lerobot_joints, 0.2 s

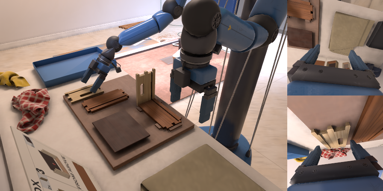R joints 12 13 61 16 -32 -22, 629 -301 60, 67 0 -74, 0 100 0, 94. L joints 7 26 88 0 -115 -7, 575 277 267, 0 0 -100, 0 100 0, 94. Torso joints 815. Base. Camera 932 595 617, -47 -68 -56, -82 57 -1
{"right_j1.pos": 12.2, "right_j2.pos": 12.5, "right_j3.pos": 60.6, "right_j4.pos": 15.5, "right_j5.pos": -32.5, "right_j6.pos": -22.2, "right_grip.pos": 100, "left_j1.pos": 7.1, "left_j2.pos": 26.5, "left_j3.pos": 88.3, "left_j4.pos": 0.0, "left_j5.pos": -114.8, "left_j6.pos": -7.1, "left_grip.pos": 100, "t1.pos": 815.0, "forward.pos": 0.0, "left.pos": 0.0, "turn_left.pos": 0.0}

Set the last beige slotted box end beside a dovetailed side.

{"right_j1.pos": 12.1, "right_j2.pos": 13.5, "right_j3.pos": 58.4, "right_j4.pos": 15.9, "right_j5.pos": -31.3, "right_j6.pos": -22.7, "right_grip.pos": 100, "left_j1.pos": 7.1, "left_j2.pos": 26.5, "left_j3.pos": 88.3, "left_j4.pos": 0.0, "left_j5.pos": -114.8, "left_j6.pos": -7.1, "left_grip.pos": 100, "t1.pos": 815.0, "forward.pos": 0.1, "left.pos": 0.1, "turn_left.pos": 0.0}
